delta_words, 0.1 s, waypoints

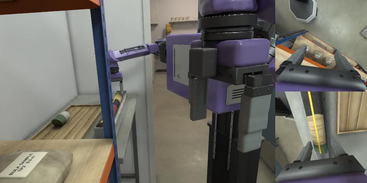R -146 316 1123, 3 100 0, -100 3 2, 62. L 116 133 270, 0 100 0, 33 0 -94, 94. Base. Camera 403, -1 27 96, 100 5 0

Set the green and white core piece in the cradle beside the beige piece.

R left 28 up 21 near 26 tipnear 2 ccw 26 tipright 4 L right 0 B500500500
